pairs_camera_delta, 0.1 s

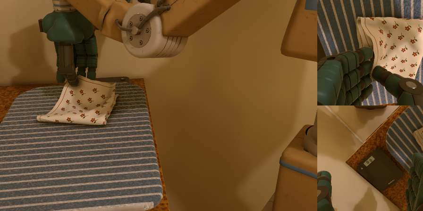R -90 -275 1065, 2 89 46, -62 37 -69, 156, tips 0 -96 181, 43 93 184, 14 93 184, -14 93 184, -43 93 184. L -229 -83 933, 1 88 47, -6 47 -88, 0, tips 0 16 179, 43 -5 183, 14 -5 183, -14 -5 183, -43 -5 183. Camera 515, -1 -89 -46

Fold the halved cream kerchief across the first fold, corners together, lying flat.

R: position x=+0 y=+0 z=+0 rotation rx=+0.1 ry=+0.0 rz=+0.0 | L: position x=-1 y=-5 z=-7 rotation rx=-0.3 ry=+0.2 rz=-0.3 thumb thumb_x=+0 thumb_y=-23 thumb_z=-11 index index_x=+0 index_y=+10 index_z=-5 middle middle_x=+0 middle_y=+11 middle_z=-5 ring ring_x=+0 ring_y=+10 ring_z=-4 little little_x=+0 little_y=+10 little_z=-5
